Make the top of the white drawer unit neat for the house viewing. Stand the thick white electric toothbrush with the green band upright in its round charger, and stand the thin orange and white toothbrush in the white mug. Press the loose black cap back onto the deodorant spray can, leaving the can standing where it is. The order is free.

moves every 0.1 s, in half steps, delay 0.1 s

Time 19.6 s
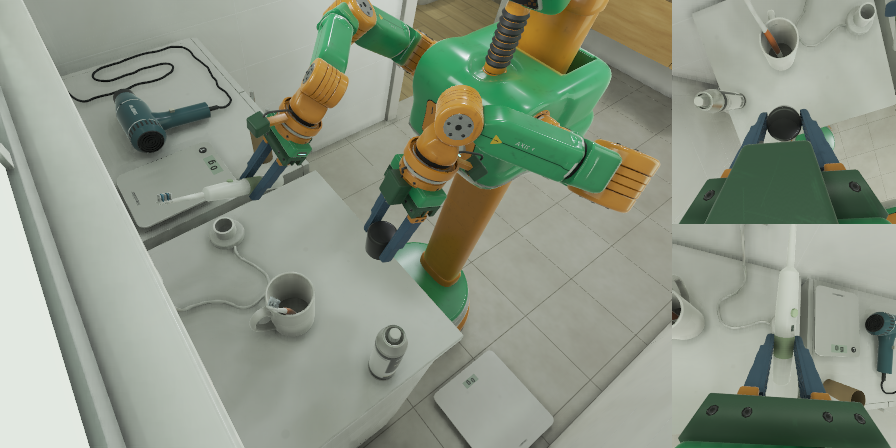C554 R466633364437577488454475585027e514586421 L523626329473596489461500592047e588586331

R458476502477526554500e510500488 L509452422497478500500
R461492504474524554500e494524482 L511472414496476502500
R462504503471522554500e483546473 L513492408494474501500
R465518502469518554500e477566468 L511514411494476501500
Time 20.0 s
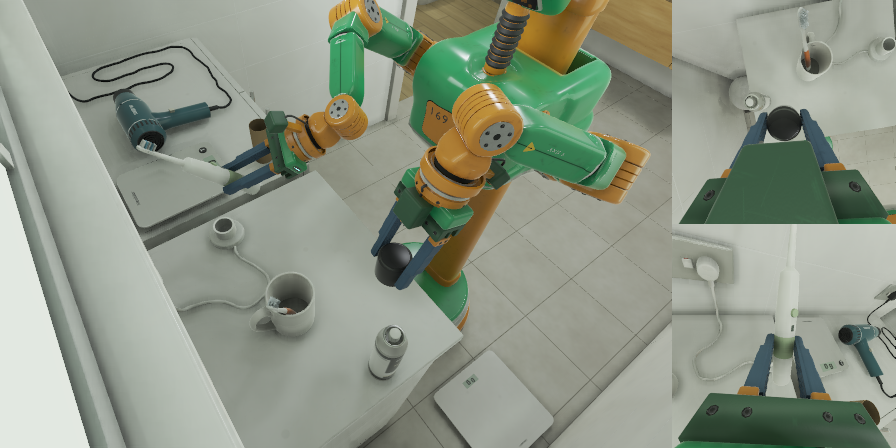C554 R457630364410543491480479596027e514590417 L525620310475596485446499584047e585586333

R468530502470516553500e478584464 L509530422494480501500
R472540503470512550500e487594459 L506532445494486501500
R476546504472508547500 L505524468497490500500
R486538504479504535500 L504512488
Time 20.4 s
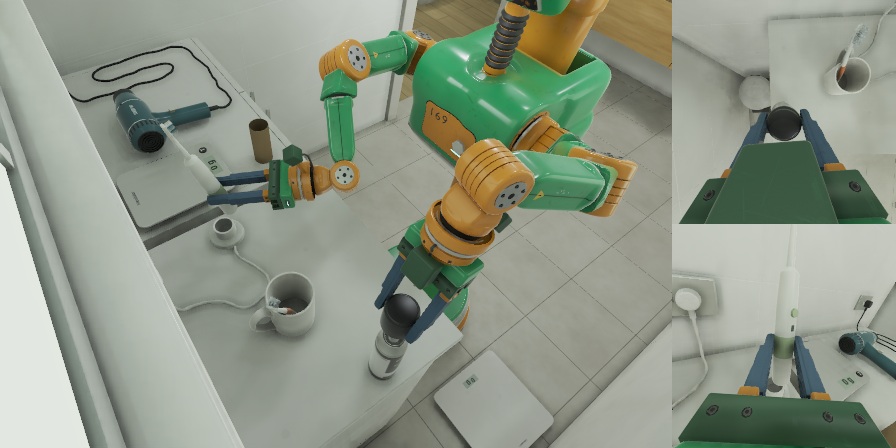C554 R451637364401509494494494600027e511604411 L526625298476595480438501578047e584588331

R493526505486502520500
R498512506494500508500
hold
hold
